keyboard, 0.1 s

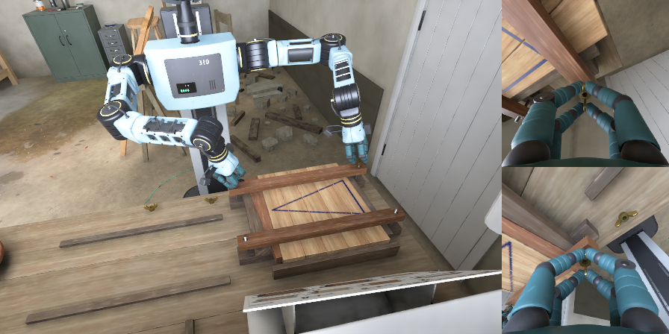R -90 561 645, 18 94 27, -84 0 54, 0, tips 18 -6 130, 19 7 131, -19 7 130, -19 -6 130. L 325 562 726, 30 94 -13, 40 0 92, 0, tips 19 5 130, 19 -8 131, -19 -7 131, -19 6 130. Base. Camera 676, -4 62 78, 100 6 0

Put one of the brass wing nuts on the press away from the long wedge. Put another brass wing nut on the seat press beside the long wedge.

R> d1 w1 k2 j2 thumb 0 0 -1 L> d1 i1 j2 thumb 0 -1 -2 middle 0 0 1
